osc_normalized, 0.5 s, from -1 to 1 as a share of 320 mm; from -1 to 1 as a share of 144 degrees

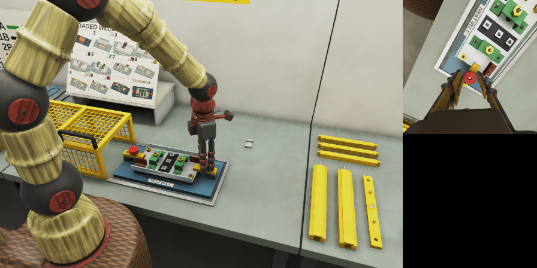R 399 -256 902, 0 -1 -100, 84 54 -1, 42. Camera -364 -461 1603, 77 22 -60, 25 -97 -2

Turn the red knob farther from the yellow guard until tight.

[0.001, 0.001, 0.002, 0.002, -0.001, 0.002, 1.00]
